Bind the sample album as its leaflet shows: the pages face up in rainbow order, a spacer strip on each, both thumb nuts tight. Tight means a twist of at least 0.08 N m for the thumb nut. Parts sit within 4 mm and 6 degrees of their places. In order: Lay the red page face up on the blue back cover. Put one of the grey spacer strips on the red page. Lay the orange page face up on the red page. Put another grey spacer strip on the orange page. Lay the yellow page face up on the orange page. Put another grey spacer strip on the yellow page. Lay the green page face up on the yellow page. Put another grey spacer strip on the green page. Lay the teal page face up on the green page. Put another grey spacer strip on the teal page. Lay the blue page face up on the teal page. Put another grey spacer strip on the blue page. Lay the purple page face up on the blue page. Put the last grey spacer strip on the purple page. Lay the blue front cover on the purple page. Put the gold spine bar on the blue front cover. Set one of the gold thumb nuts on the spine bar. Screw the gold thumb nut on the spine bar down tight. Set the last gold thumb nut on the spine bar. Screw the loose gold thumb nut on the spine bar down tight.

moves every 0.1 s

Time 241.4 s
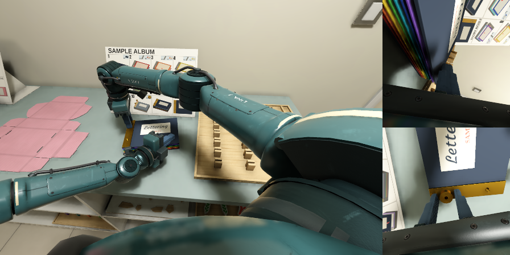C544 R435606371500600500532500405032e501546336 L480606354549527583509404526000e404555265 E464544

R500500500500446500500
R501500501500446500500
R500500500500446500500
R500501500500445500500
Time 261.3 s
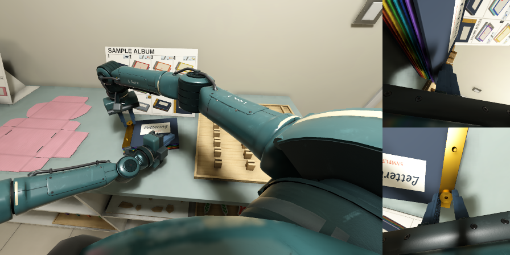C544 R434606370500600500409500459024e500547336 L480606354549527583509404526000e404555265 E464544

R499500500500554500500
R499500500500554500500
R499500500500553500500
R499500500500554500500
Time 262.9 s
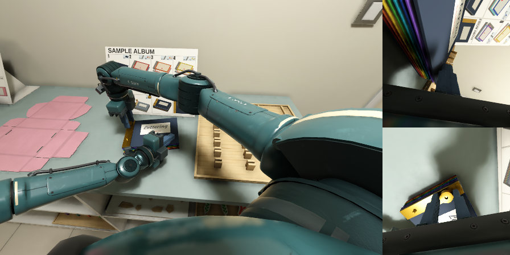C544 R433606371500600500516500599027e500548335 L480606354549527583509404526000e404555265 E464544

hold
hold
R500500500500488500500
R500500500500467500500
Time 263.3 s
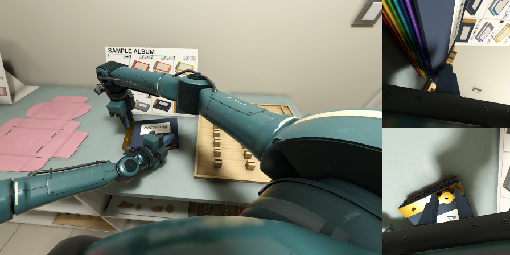C544 R433606371500600500503500600032e500548335 L480606354549527583509404526000e404555265 E464544

R501500501500452500500
R501500501500447500500
R500500500500446500500
R500500500500446500500
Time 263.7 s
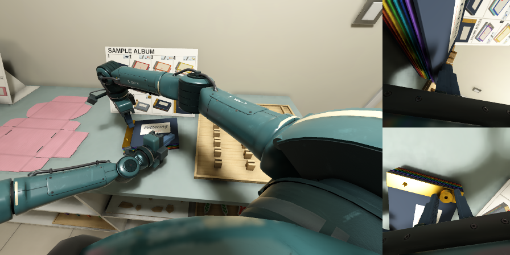C544 R433605370500600501433500574032e500547336 L480606354549527583509404526000e404555265 E464544

R500500500500446500500
R500500501500446500500
R500501500500446500500
R500501500500446500500
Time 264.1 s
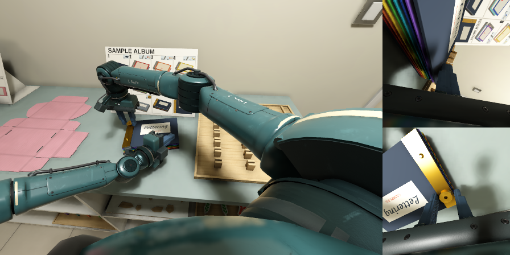C544 R433606370500600500400500505032e500546336 L480606354549527583509404526000e404555265 E464544

R501500500500446500500
R501500501500446500500
R500500500500445500500
R499500500500446500500
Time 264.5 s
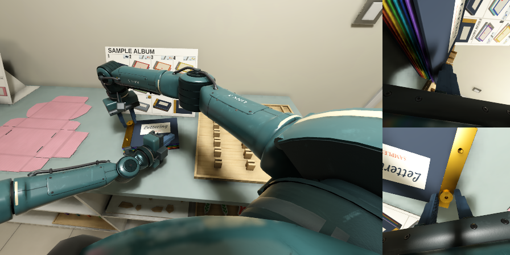C544 R434605370500600500426500433032e500546336 L480606354549527583509404526000e404555265 E464544

R499500500500446500500
R500501501500446500500
R500500500500446500500
R500500500500446500500
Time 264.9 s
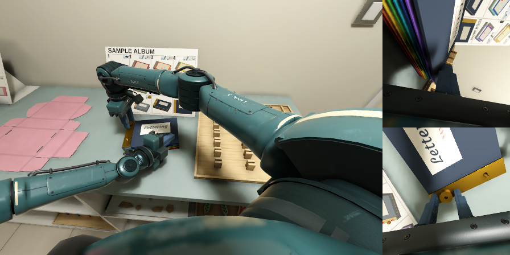C544 R435605370500600500495500400032e500545336 L480606354549527583509404526000e404555265 E464544

R500500500500446500500
R500500500500446500500
R500500500500446500500
R500500501500446500500
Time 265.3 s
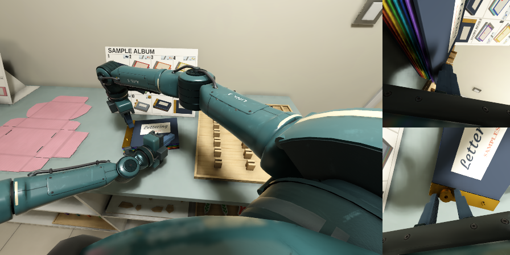C544 R435605371500600500567500426032e500545336 L480606354549527583509404526000e404555265 E464544

R500500501500446500500
R500500500499446500500
R500501500500446500500
R500501500500446500500
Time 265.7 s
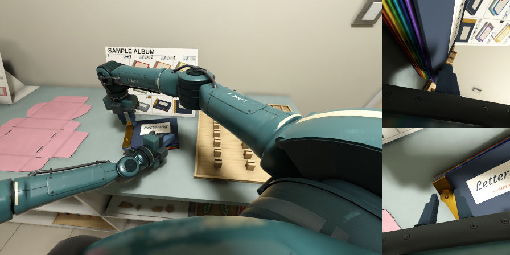C544 R434606372500600500600500495032e500545336 L480606354549527583509404526000e404555265 E464544

R501500500500446500500
R500500500500446500500
R500500500500457500500
R500500500500478499500
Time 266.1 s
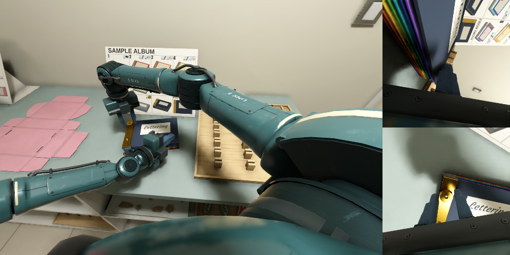C544 R434605372500600500582500558032e501544336 L480606354549527583509404526000e404555265 E464544

hold
R500500500500500500500
hold
hold
R500501500500500500482
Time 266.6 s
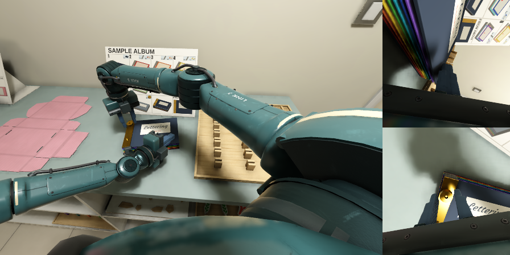C544 R434605372500600500581500559032e500544336 L480606354549527583509404526000e404555265 E464544

hold
hold
hold
hold
hold
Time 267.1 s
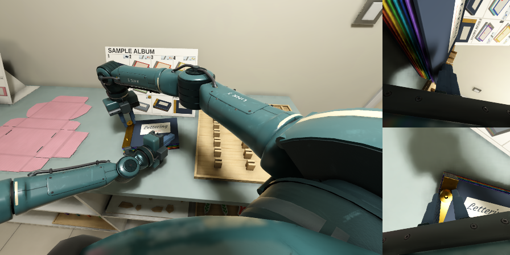C544 R434606372501600500581500559024e500544336 L480606354549527583509404526000e404555265 E464544

R499500501500512500500
R499500501500534500500
R499500501500550500500
R499500501500556500500
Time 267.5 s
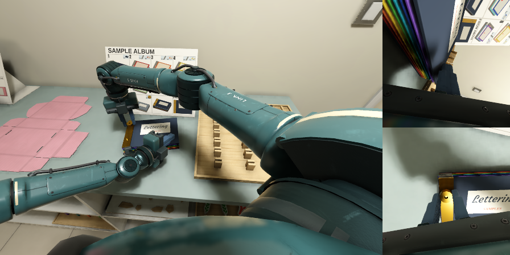C544 R434606372501600500595499532024e500544336 L480606354549527583509404526000e404555265 E464544

R500500501500556500500
R500500501501556500500
R500500501501556500500
R500500501500556500500e500504499
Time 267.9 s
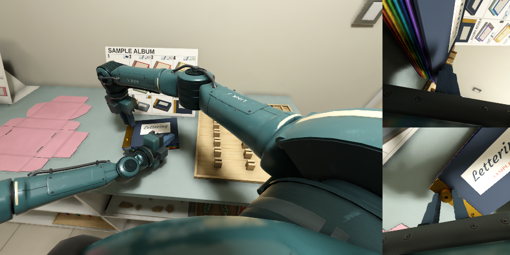C544 R435606371500600500583500444024e500545336 L480606354549527583509404526000e404555265 E464544

R500500501500556500500
R500500501500556500500
R500500501500556500500
R499499501500556500500
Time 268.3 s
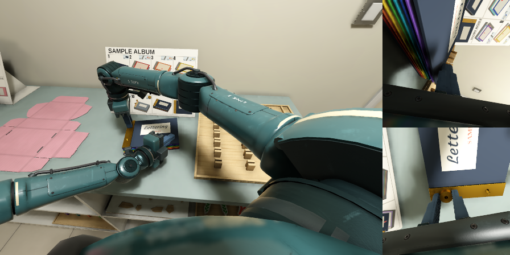C544 R435606371500600499517499401024e500546336 L480606354549527583509404526000e404555265 E464544

R499499501500556500500
R500499500500556500500
R500499500500556500500
R500499500500556500500
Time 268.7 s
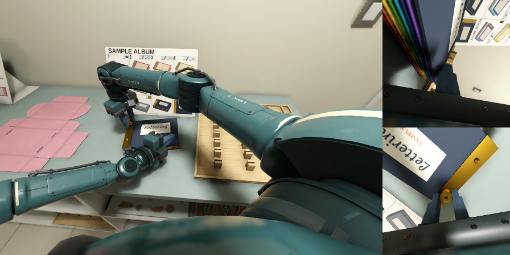C544 R434606370499600500440499420024e500546336 L480606354549527583509404526000e404555265 E464544

R500499500500556500500
R500499500500556500500
R500499500500556500500
R500499500500557500500
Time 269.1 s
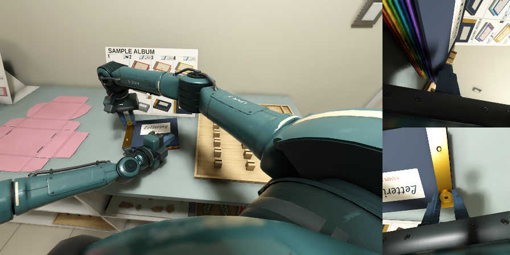C544 R434606370499600500401499488024e500547336 L480606354549527583509404526000e404555265 E464544

R500499500500557500500
R500499499500556500500
R499499499500545500500
R500499500500524500500
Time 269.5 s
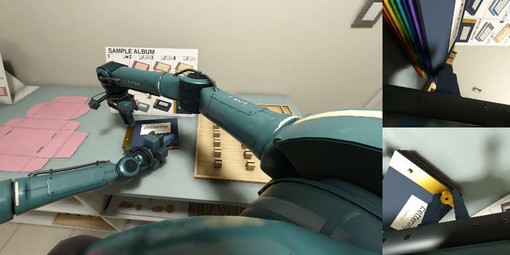C544 R433606370500600501419499559024e500547336 L480606354549527583509404526000e404555265 E464544

R501499500500508500500
hold
hold
R501500500499512500500
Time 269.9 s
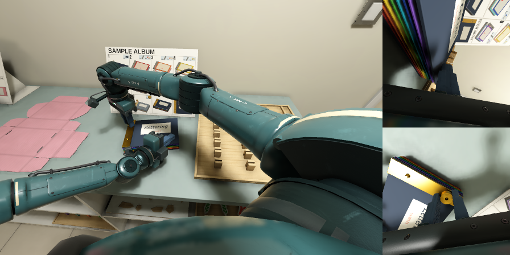C544 R433606370500600501423499564024e501547336 L480606354549527583509404526000e404555265 E464544

R501500501499522500500
R501500500500517499500
hold
hold
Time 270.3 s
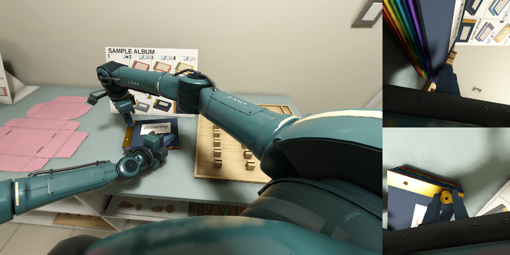C544 R433606371500600501438499579023e500547335 L480606354549527583509404526000e404555265 E464544

hold
R501500499500511500500
R501500499500521500500
R501500500499516500500
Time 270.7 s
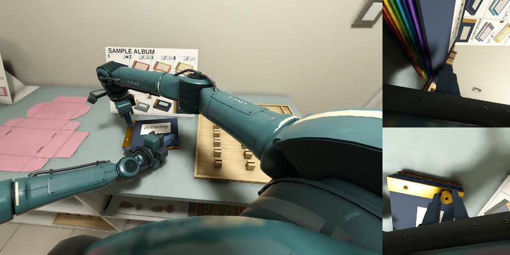C544 R433606371500600501450499587022e500547336 L480606354549527583509404526000e404555265 E464544

hold
hold
R501500500500502499514
hold
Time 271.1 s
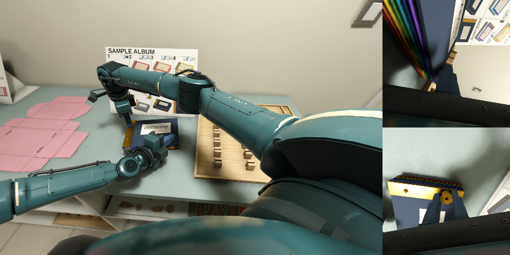C544 R433606371500600501454499589024e500547336 L480606354549527583509404526000e404555265 E464544

hold
hold
R499500499500497500500
R499500500500481500500
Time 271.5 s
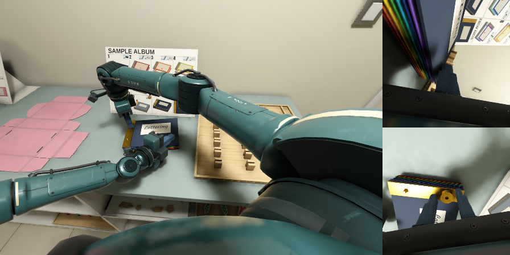C544 R433606371501600501454500589036e500547335 L480606354549527583509404526000e404555265 E464544

R500500500500463500500
R500501500500453500500
R500501500500451500500
R500500500500451500500
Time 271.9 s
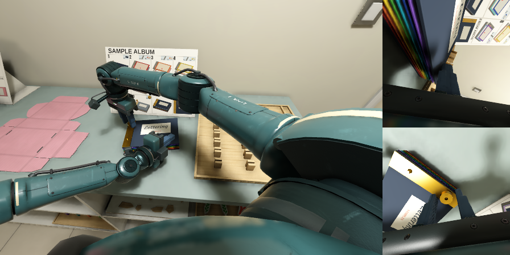C544 R433606370500600501412500547036e500547336 L480606354549527583509404526000e404555265 E464544

R500500500499451500500
R500500500500451500500
R501499500500454500500
R505490500500470500500
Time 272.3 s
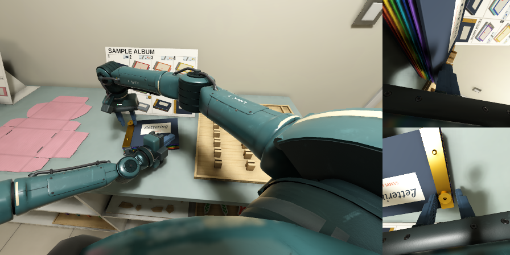C544 R434605370500600501402500479036e500546336 L480606354549527583509404526000e404555265 E464544

R512482499500486500500
R528482496500489500500e540501519
R545490494500486500500e556506523 L499502500
R555497493499485500500
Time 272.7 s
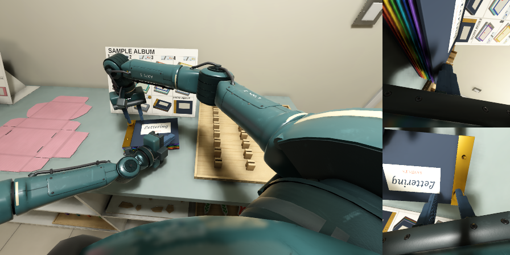C544 R445599368499600501409500458036e516546343 L480606354549527583509404526000e404555265 E464544

R557500492499486500500
R557500490499486500500
R557499488499485499500
R556500484499485499500
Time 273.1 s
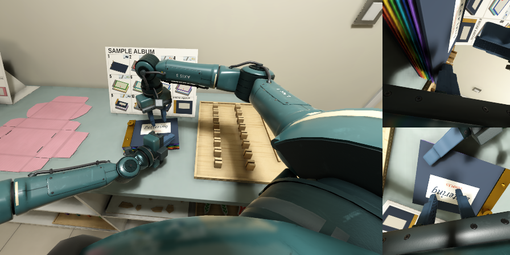C544 R469599364499600501420500440036e542547347 L480606354549527583509404526000e404555265 E464544

R555501482499486499500
R555502481499486500500
R555502482499486500500
R554501483499486499500
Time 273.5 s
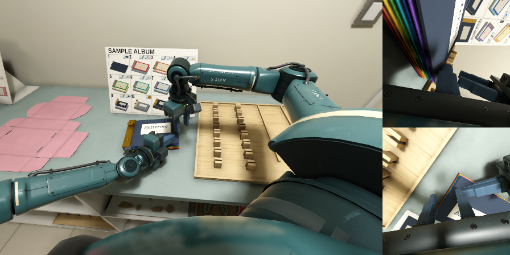C544 R492599356499600500434500424036e566546343 L480606354549527583509404526000e404555265 E464544

R553500483500486499500
R553500483500485500500
R554501483499485500500
R555501483499486499500
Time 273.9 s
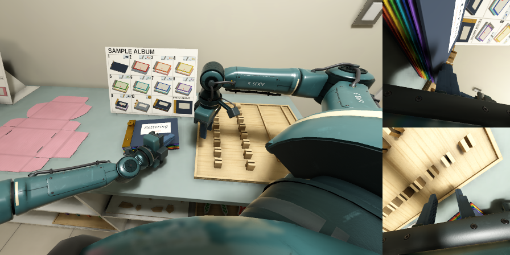C544 R514599349499600501452500412036e587542332 L480606354549527583509404526000e404555265 E464544

R555500483499486499500
R554500482499486500500
R554500482500486500500
R554501482500486500500e533478446
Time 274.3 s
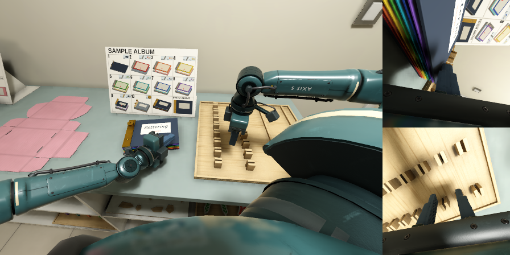C544 R538599342499600500471500404036e605533313 L480606354549527583509404526000e404555265 E464544

R554501482499485499500e528480444
R554501482499485500500e522480441
R554500482500485500500e517479438
R554499482500486500500e511481439
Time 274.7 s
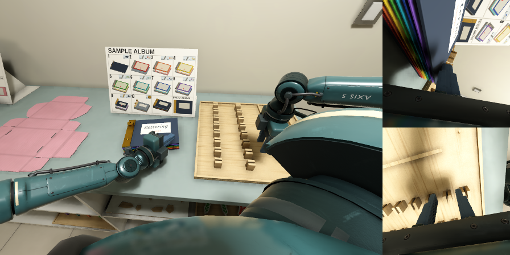C544 R561599334499600500492500400036e615524287 L480606354549527583509404526000e404555265 E464544

R554500482500486499500e504484445
R553500483500485499500e501486447
R553501483500485499500e497489453
R554504482499486500500e495492458
